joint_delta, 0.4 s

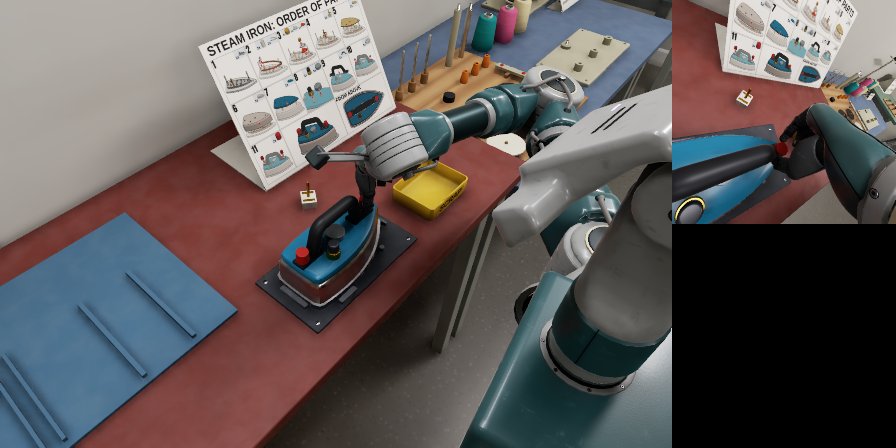R joints 93 65 -79 136 -115 117 -69, 423 -247 105, 2 -1 -100, 63 -77 2, 11, tips 15 28 124, 15 65 125, 6 44 74, -10 40 66, -21 39 60. Torso joints 554. Base. Camera 113 308 707, 38 -57 -72, -83 -56 0

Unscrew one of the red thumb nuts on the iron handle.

R627466352471564501632499t501501500i500500500m500500500r500500500l500500500 B500500500
